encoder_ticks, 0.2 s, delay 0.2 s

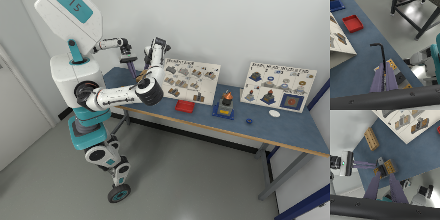R joints 119 49 -96 104 134 -69 55, 420 -67 306, 0 62 -79, 0 -79 -62, 28. L joints 79 61 -68 117 113 -72 -20, 395 117 180, -1 -61 -79, -96 -21 17, 6. Torso joints 376. Base. Camera 44 -897 779, 39 64 -67, 85 -52 0
3402,2601,958,3231,3573,1262,2672,28,2949,2744,1269,3384,3330,1227,1819,6,376,0,0,2048

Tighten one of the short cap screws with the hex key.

3403,2601,959,3230,3573,1261,2672,28,2949,2615,1282,3337,3324,1327,1753,0,375,0,0,2048
